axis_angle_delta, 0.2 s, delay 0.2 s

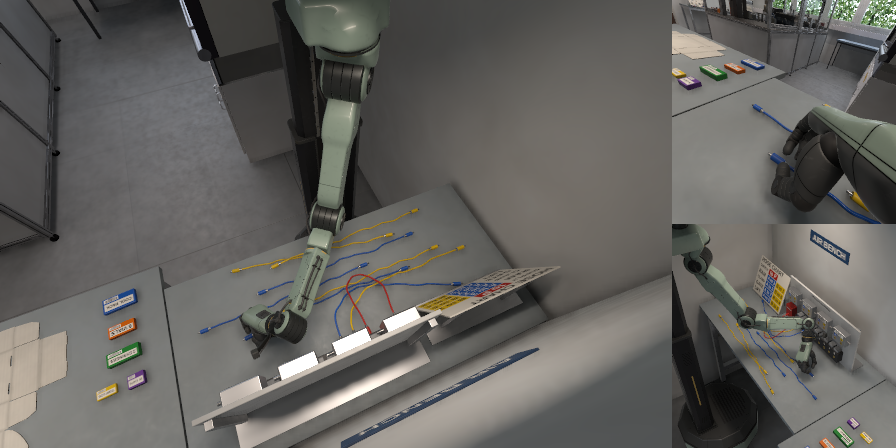R 458 -475 889, 19 -36 -91, -94 -34 -6, 6, tips 22 39 129, 24 74 131, 8 53 89, -13 48 80. Base. Camera 731 -271 1968, -46 16 -87, 36 93 -1

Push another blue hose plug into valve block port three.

position: -0.7 -1.2 -1.7; rotation: -0.37 0.24 -0.90 1.1; gripper: 0.6; thumb: 0.0 0.0 0.0; index: 0.0 0.0 0.0; middle: 0.0 0.0 0.0; ring: 0.0 0.0 -0.1
base: 0.0 0.0 0.0
